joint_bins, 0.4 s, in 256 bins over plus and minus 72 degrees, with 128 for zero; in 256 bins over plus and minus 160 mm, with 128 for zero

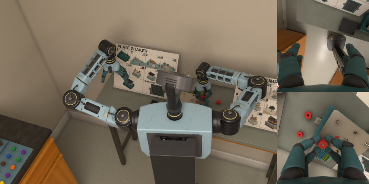R joints 84 38 -94 101 -97 83 136, 465 -126 102, 0 0 -100, -29 96 0, 12, tips 19 -14 131, 19 14 132, -19 13 131, -19 -14 131. L joints 110 77 -79 113 -73 116 -50, 379 347 345, 0 0 -100, 0 -100 0, 112, tips 19 66 131, 19 -66 131, -19 -66 131, -19 66 131. Torso joints 780. Base. Camera -830 -96 1638, 64 17 -75, 12 -98 -12

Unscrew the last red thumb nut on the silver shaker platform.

127 128 129 128 127 129 151 27 128 128 128 128 128 128 128 128 128 128 128 128 128 128 128 128 128 128 128 255 128 128 128 128 128 128 128 128 128 128 128 128 128 128 128 128
